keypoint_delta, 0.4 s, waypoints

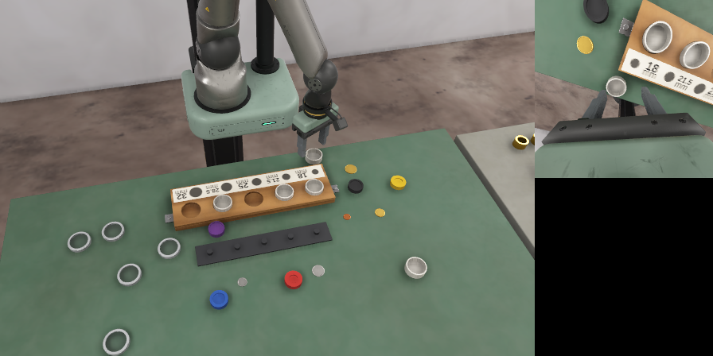R 121 852 816, 0 100 -1, -78 -1 -62, 62. Base. Camera 919, 0 77 64, 100 0 0

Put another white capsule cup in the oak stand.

R509519516502500499501500500 B500500500
